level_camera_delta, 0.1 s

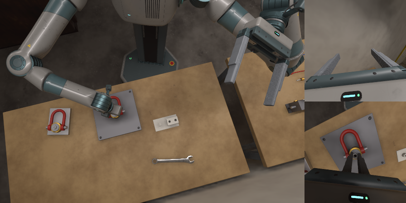R -214 1038 171, 0 100 0, 96 0 -28, 18. L 244 458 130, -36 7 -93, -86 -40 30, 128. Camera 1976, 0 98 22, 100 0 0

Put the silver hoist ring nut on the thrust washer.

R501502500500567500482 L500500500500500500500
